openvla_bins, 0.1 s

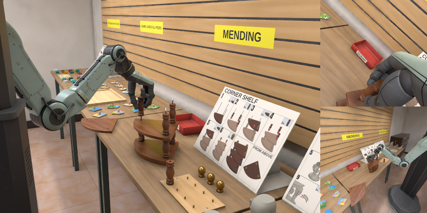R -85 -9 1355, 1 96 29, 81 -17 56, 20, tips 20 36 149, 31 75 150, 8 75 150, -13 50 71. Base. Camera 576, 0 -96 -29

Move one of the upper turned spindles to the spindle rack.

128 121 126 128 128 128 37 128 128 128 128 128 128 128 128 128 128 128 129 128 128 128
